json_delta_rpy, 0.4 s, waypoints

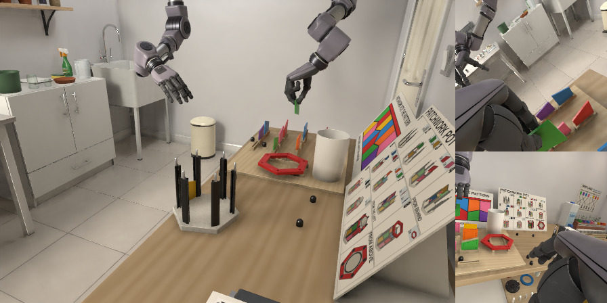R 349 13 182, -16 43 -89, 63 73 24, 96, tips 15 -12 123, 26 105 124, 5 106 125, -16 106 122, -40 102 103. L 210 394 188, 0 1 -100, 7 100 1, 0, tips 15 -39 124, 21 -53 126, 5 -53 125, -12 -42 57, -28 -40 51. Base. Camera 1261 576 426, -85 -36 -39, -40 92 2

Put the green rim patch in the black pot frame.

{"right": {"position": {"x": 0.0, "y": -0.4, "z": 0.0}, "thumb": {"thumb_x": -0.1, "thumb_y": 0.1, "thumb_z": 0.0}, "index": {"index_x": 0.0, "index_y": -0.1, "index_z": 0.0}, "middle": {"middle_x": 0.0, "middle_y": -0.1, "middle_z": 0.0}, "ring": {"ring_x": 0.0, "ring_y": -0.1, "ring_z": 0.0}}, "left": {"position": {"x": 48.9, "y": -151.0, "z": 24.0}, "rotation": {"roll": -0.5, "pitch": 0.0, "yaw": -10.0}, "thumb": {"thumb_x": 2.0, "thumb_y": -14.8, "thumb_z": -6.4}, "index": {"index_x": -0.9, "index_y": 9.4, "index_z": -4.1}, "middle": {"middle_x": 0.0, "middle_y": 7.4, "middle_z": -4.2}, "ring": {"ring_x": 0.2, "ring_y": 0.8, "ring_z": 0.6}, "little": {"little_x": 0.2, "little_y": -0.1, "little_z": -0.1}}, "base": {"forward": 0.1, "left": 0.0, "turn_left": 0.0}}
